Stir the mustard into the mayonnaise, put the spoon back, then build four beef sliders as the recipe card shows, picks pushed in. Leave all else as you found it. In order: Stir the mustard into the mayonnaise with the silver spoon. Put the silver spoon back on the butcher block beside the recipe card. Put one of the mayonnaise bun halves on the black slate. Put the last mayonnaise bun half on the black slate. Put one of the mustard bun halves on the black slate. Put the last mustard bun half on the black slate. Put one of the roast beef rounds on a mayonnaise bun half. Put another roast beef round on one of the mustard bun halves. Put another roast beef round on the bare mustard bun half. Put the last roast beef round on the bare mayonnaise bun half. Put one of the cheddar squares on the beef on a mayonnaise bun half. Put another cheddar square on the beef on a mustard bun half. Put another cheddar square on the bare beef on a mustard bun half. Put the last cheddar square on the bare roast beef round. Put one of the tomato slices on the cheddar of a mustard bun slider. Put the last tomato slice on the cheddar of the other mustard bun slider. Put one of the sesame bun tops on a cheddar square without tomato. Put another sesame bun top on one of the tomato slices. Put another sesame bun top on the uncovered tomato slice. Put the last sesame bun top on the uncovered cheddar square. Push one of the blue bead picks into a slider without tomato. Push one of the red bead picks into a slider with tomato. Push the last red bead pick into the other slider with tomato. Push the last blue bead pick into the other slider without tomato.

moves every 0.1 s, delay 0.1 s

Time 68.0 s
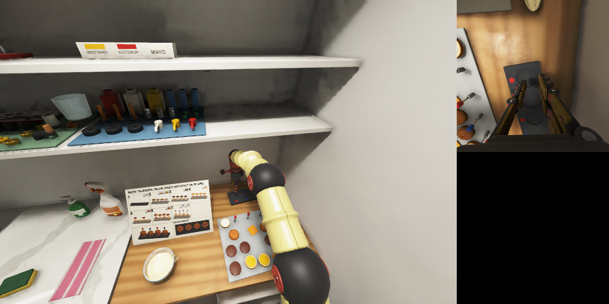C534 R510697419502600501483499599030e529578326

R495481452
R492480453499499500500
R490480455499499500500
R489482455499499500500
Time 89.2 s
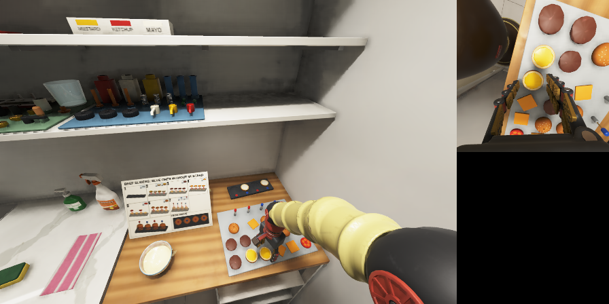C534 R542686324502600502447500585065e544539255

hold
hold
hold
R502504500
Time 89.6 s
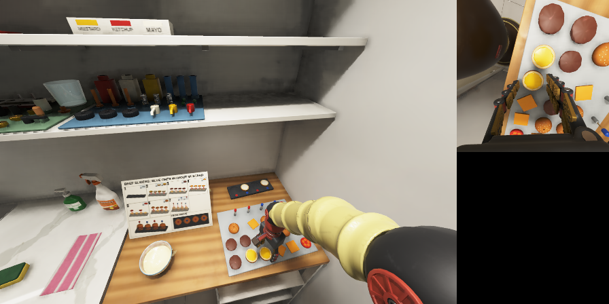C534 R542687324502600502447500585065e544539255

R502510500500501501500
R501511499
R501507499500500500500
R501502499
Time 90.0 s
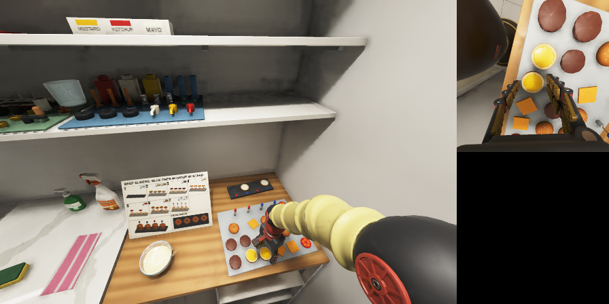C534 R542691324502600501447500585065e544541259

hold
hold
R501499499500500500487
hold
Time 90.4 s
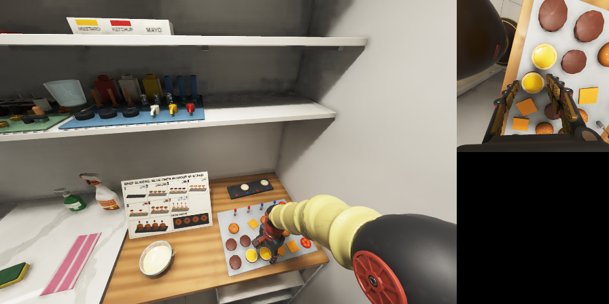C534 R542691325502600502447500585065e544541259

hold
hold
hold
hold
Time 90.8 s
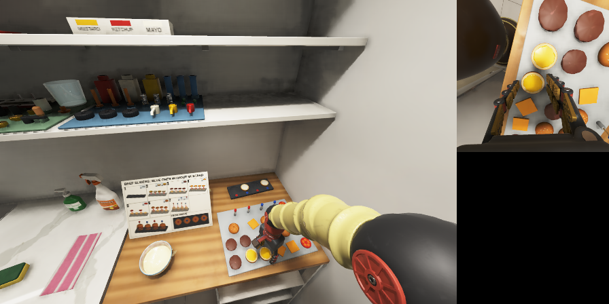C534 R542691325502600501447500585065e544541259

hold
hold
hold
hold
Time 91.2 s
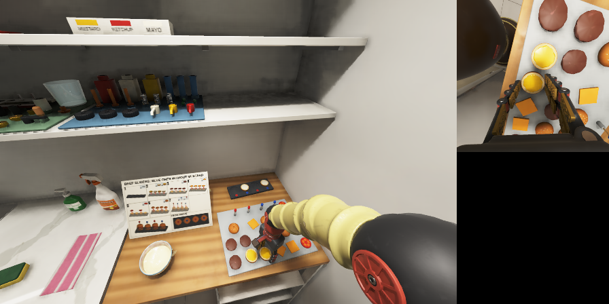C534 R542691325502600501447500585055e544541259

hold
hold
hold
hold
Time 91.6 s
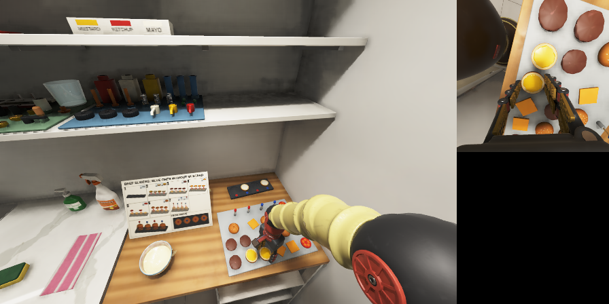C534 R542691325502600501447500585054e544541259

R500489500
R501479503
R501470512
R502468522
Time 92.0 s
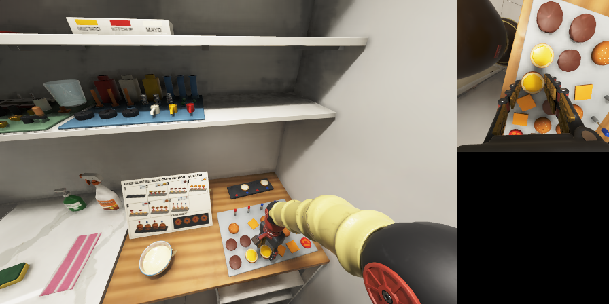C534 R542684327502600502447500585054e544539255

R502471536
R503478546
R502484551
R502489551
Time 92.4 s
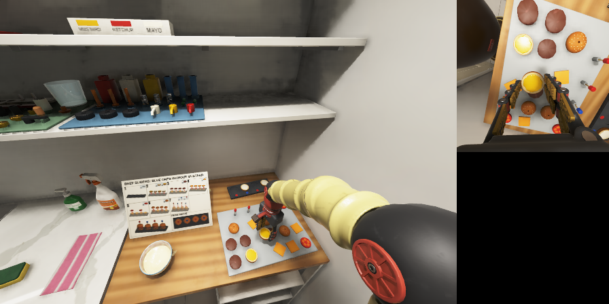C534 R543674345502600501447500585054e544539265

R502492550
R502493549
R502495550
R502497552
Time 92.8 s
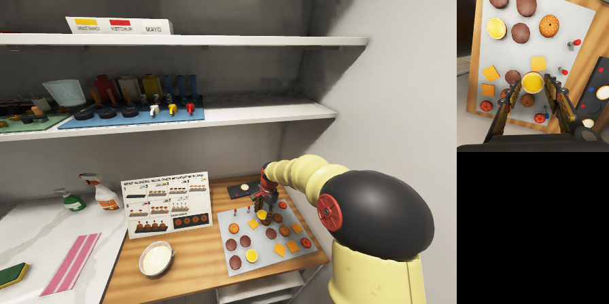C534 R543672367502600500447501585054e544544281

R502499553
R503499553
R504500553
R504500553
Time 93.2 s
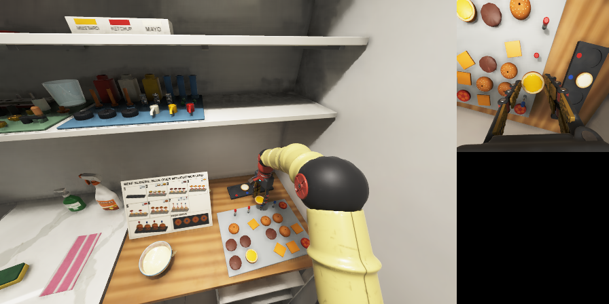C534 R545672390502600500447501585054e545552299

R503502553
R503503553
R503506552
R503509549
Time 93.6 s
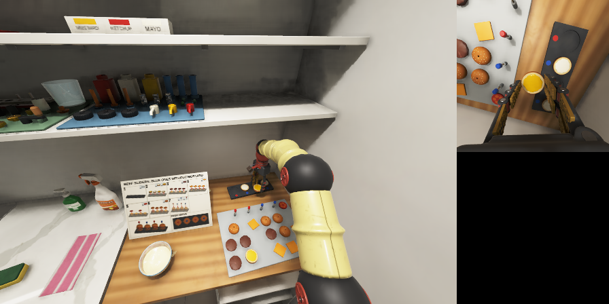C534 R546674413502600500447501585054e545565317

R502512543
R501514536
R501514522
R500514510
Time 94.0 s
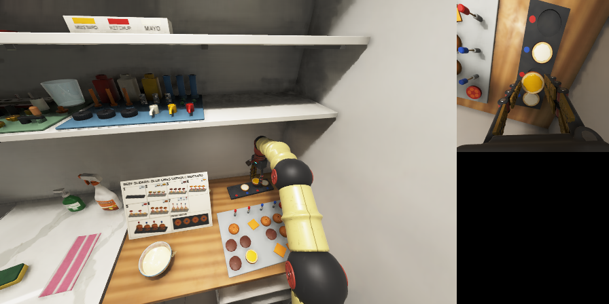C534 R547681428502600500447501585054e546578329

R500509502
R501506499
R501503498
hold
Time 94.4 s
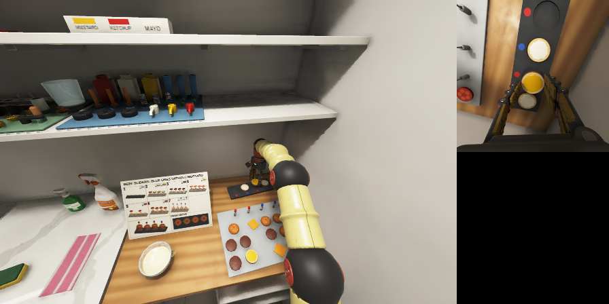C534 R547684429502600501447500585054e546580330

hold
hold
hold
hold
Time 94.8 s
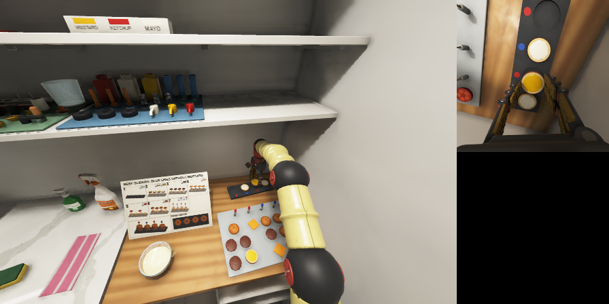C534 R547684429502600501447500585054e546580330

hold
hold
hold
R500506498
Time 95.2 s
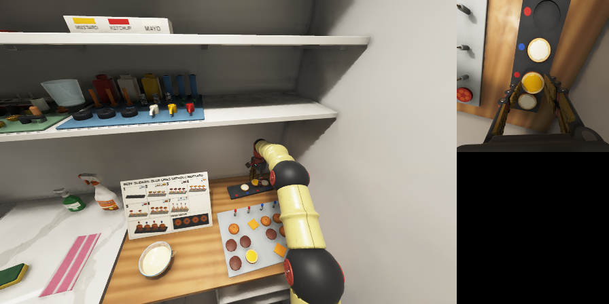C534 R547684429502600501447500585054e546580330

R500515497
R500516497
R501510498500500500510
R501503499
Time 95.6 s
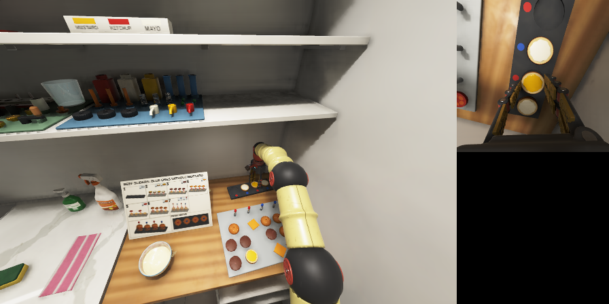C534 R546691428502600501447500585054e546582331

R501500498
hold
hold
hold
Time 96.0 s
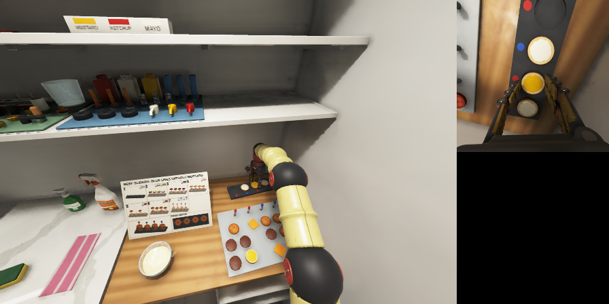C534 R547691428502600501447500585064e546582331

hold
hold
R500489498
R500480495
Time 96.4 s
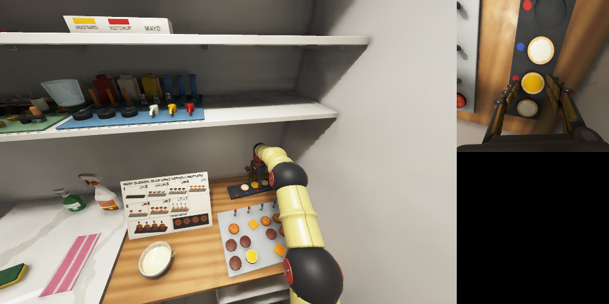C534 R546690428502600501447500585065e546581331

R498471485501497500500
R495470472500493500500
R492472460500488500500
R491480451500484500500
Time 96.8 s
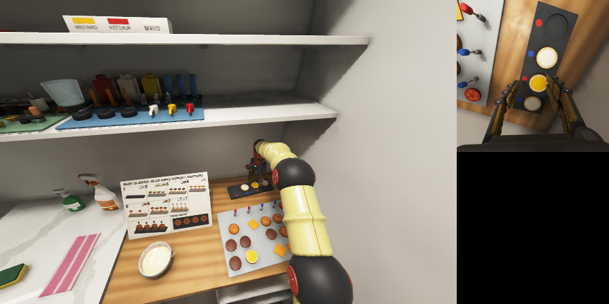C534 R544679418502600503439499579065e544569320

R492486447499482500500
R492490447499481500500
R492494447499481500500
R491495447499481500500
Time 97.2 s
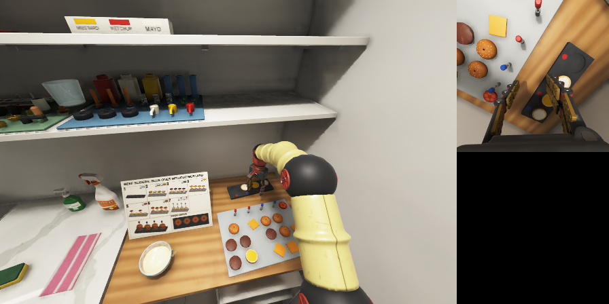C534 R540675396502600504420499559065e543555303

R492496447498481500500
R492498446498481500500
R491499447499481501500
R491498447499481501500
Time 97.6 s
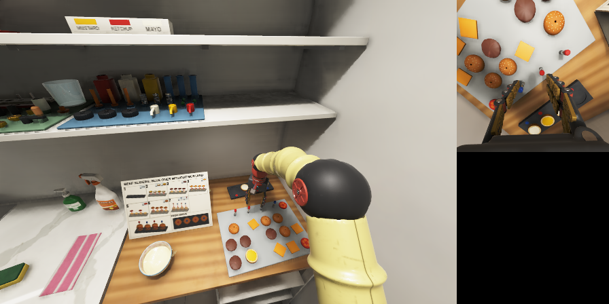C534 R536674374501600504406499534065e542546286

R492498447499481500500
R492500447499481500500
R491501448499481500500
R491502448499481500500
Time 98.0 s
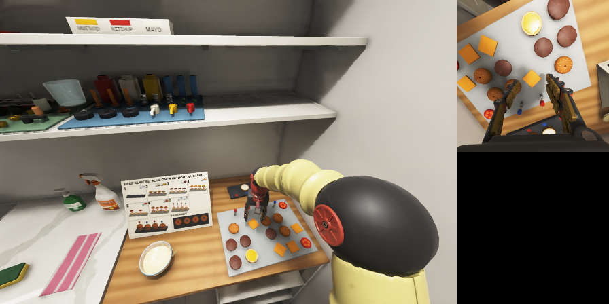C534 R532675353500600504400500506065e541541269

R491503447499481500500
R492505448499481500500
R493509452498483500500
R494513460499486501500
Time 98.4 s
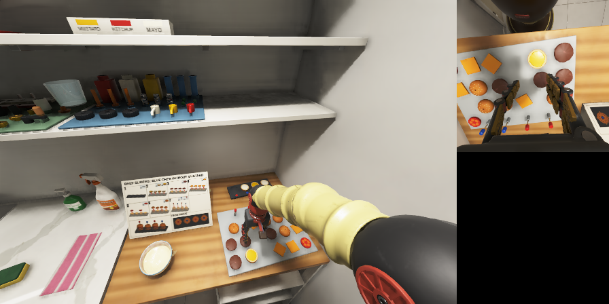C534 R528678332500600504402500479065e542538255

R496516474499491501500
R498516486
R500513495
R501508499
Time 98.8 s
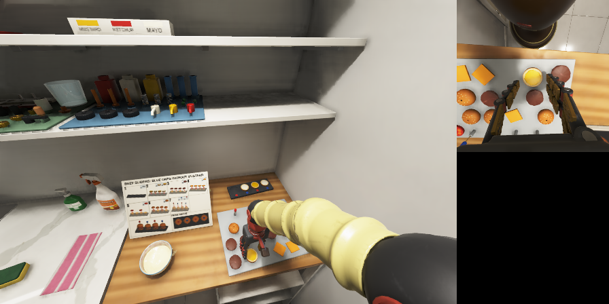C534 R526685324499600503404500471065e542539254

R501503499
hold
hold
hold
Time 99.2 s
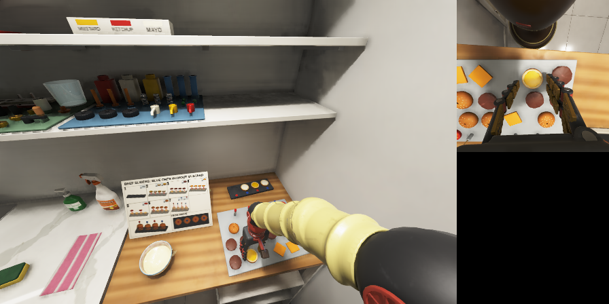C534 R526686324499600503404499471065e542539255

hold
hold
R501499500
hold
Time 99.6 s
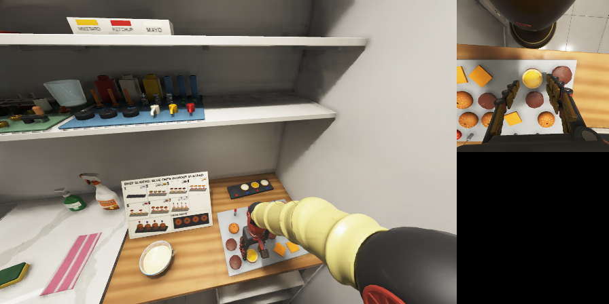C534 R526686324499600502404499471065e542539255

hold
hold
R502507498
R503515497
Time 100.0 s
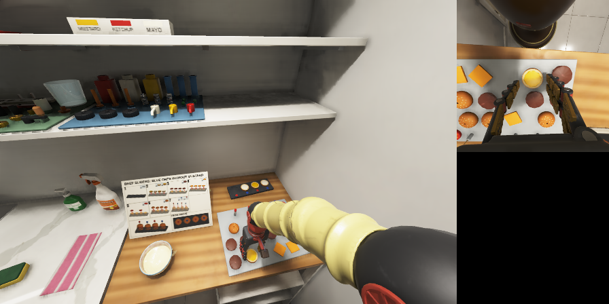C534 R527687325499600503404499471065e542540256

R502515497
R501509498
hold
hold
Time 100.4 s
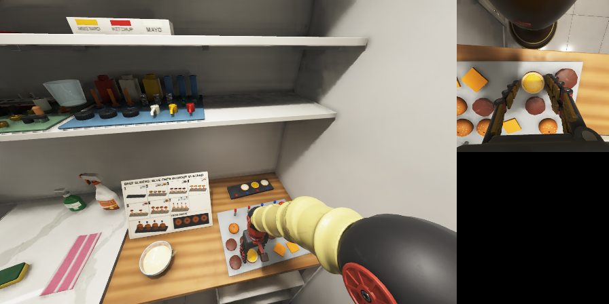C534 R527692324499600502404499471065e541541259

R501498499500499500487
hold
R501499500500500500500
R501499499
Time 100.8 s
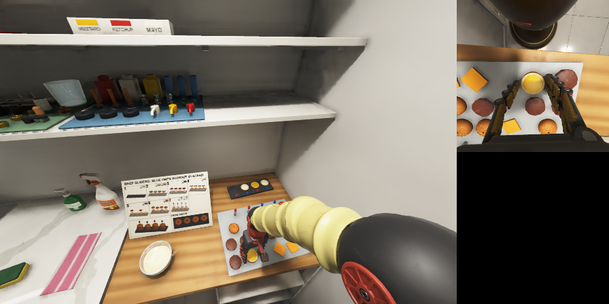C534 R527692324499600502404500471065e541541259

hold
hold
hold
hold
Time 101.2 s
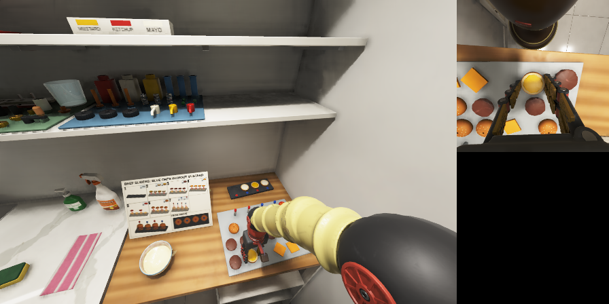C534 R527692324499600502404500471054e541541259

hold
hold
R501490500
R501480503
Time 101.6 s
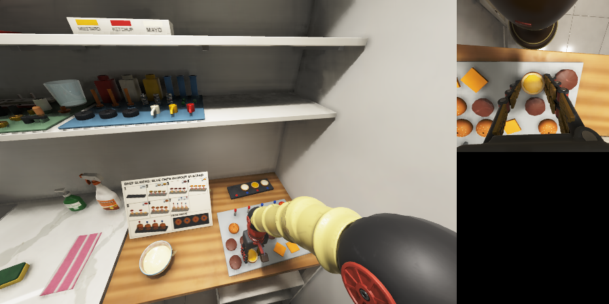C534 R527691324499600502404500471054e541541258

R500472512500501500500
R498469522500503500500
R494471536500506500500
R492477546500508500500
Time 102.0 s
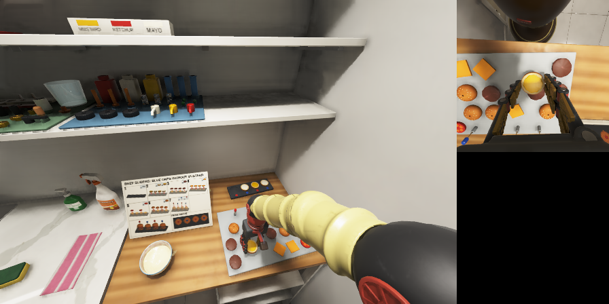C534 R525679334499600503403500475054e541539258

R492484552500510500500
R492489553500510500500
R492492552500510500500
R492494551501510500500
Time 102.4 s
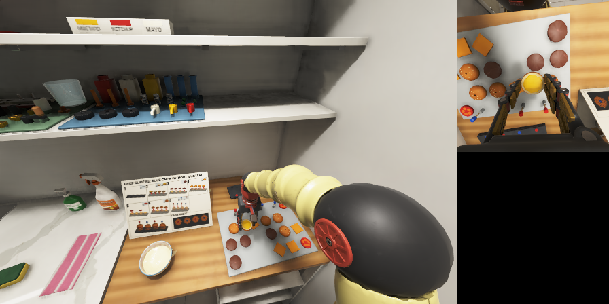C534 R522674356500600501401500490054e538542274

R491496551501510500500
R491497552501510500500
R492499552502510500500
R493500551502510500500
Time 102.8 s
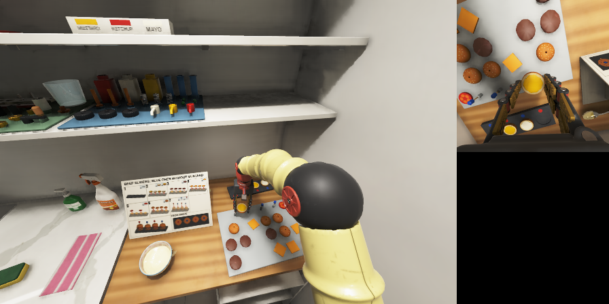C534 R518673378500600502400500505054e535549291

R493500551501511501500
R493502552501511501500
R492505553501510500500
R492508552502509500500
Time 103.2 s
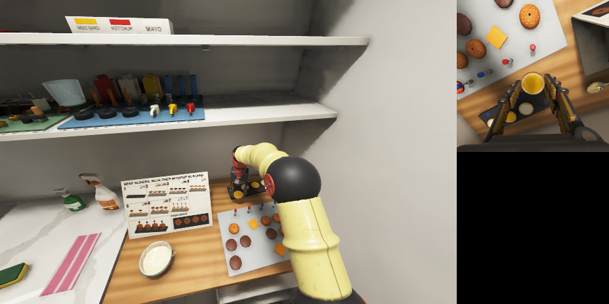C534 R515675401500600501402500521054e532559309

R493512547502509500500
R495515538501507500500
R497515524501504501500
R499514511502502501500
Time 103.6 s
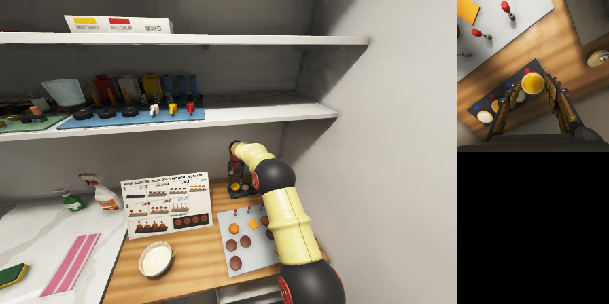C534 R512682417501600501405500530054e530572322

R501510503
R501507500
R501503500
hold
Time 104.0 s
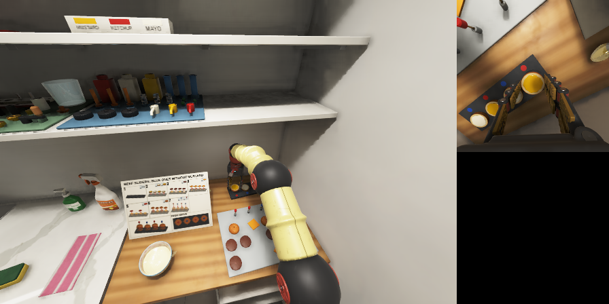C534 R512685419500600502405500531054e530574324

hold
hold
hold
hold
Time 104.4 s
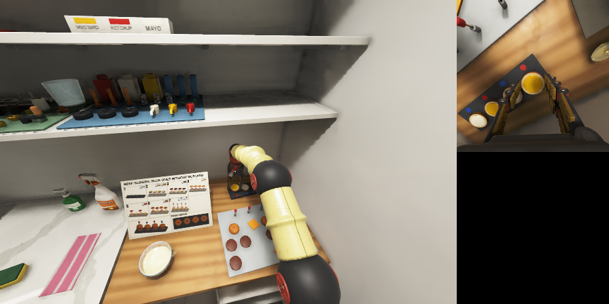C534 R512686419500600503405499531054e530574323

R501498498
hold
hold
hold
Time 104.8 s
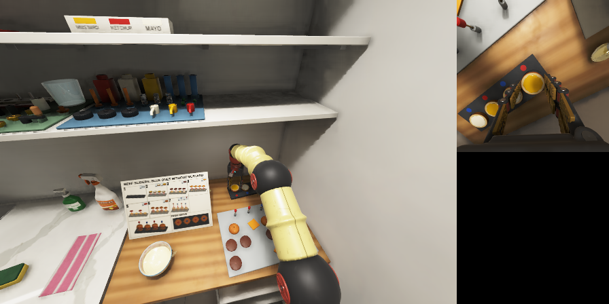C534 R512686418500600503405499531054e530574323

R501505500
R500512501
R500514500
R500509499500500500511
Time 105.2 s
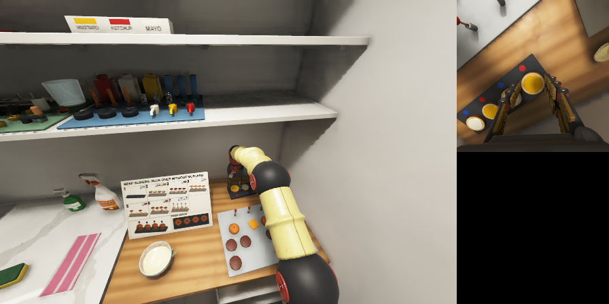C534 R512690419500600502405500531054e529576325

R501503499
hold
hold
hold
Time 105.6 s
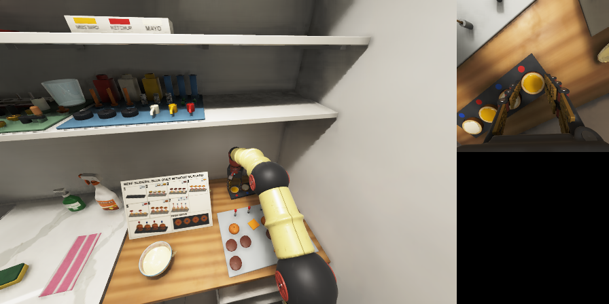C534 R512691419500600503405500531062e529577325

hold
hold
hold
R502489497
